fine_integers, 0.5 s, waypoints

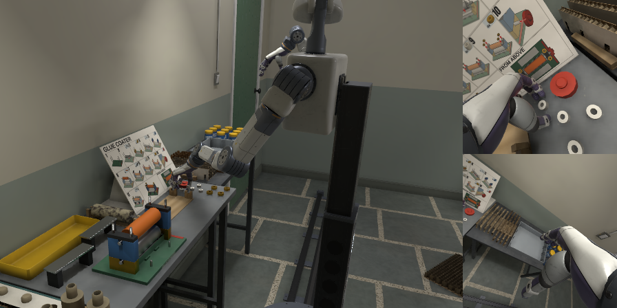R 340 -423 515, 0 0 -100, 100 0 0, 96, tips 15 -12 123, 21 106 124, 4 106 125, -13 107 122, -28 104 102. L 596 15 17, 2 0 -100, -100 -9 -2, 37, tips 15 -21 125, 24 -73 126, 6 -73 125, -10 -40 66, -21 -39 60. Base. Camera -241 1412 701, 37 -88 -30, -91 -40 4
34017,-42250,51525,22217,22209,-9,9600,1497,-1197,12309,2110,10566,12423,395,10619,12530,-1254,10669,12162,-2814,10436,10222,59579,1469,1685,-23083,21126,-154,3683,1506,-2122,12455,2354,-7307,12550,634,-7303,12506,-966,-4013,6618,-2143,-3895,6002,0,0,0

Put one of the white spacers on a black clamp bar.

34018,-42247,51526,22217,22210,-8,9600,1493,-1192,12310,2112,10562,12425,393,10616,12531,-1256,10666,12164,-2815,10434,10224,59568,1411,1528,-23081,21127,-159,3264,1512,-2682,12458,2353,-6771,12550,632,-6820,12514,-990,-4016,6647,-2111,-3900,6033,1,-12,-1
